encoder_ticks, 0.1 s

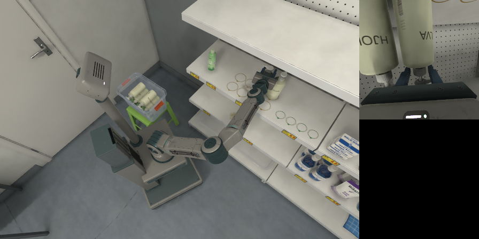R joints 56 56 84 88 1 4 -56, 778 22 1058, 84 54 -11, -54 84 2, 46. Torso joints 330. Base. Camera 83 -446 1890, 13 45 -88, 90 -43 -9
2683,2687,3000,3054,2054,2092,1412,46,330,0,0,2048

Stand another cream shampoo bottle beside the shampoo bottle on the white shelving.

2668,2597,2931,3109,2106,1956,1465,46,330,0,0,2048
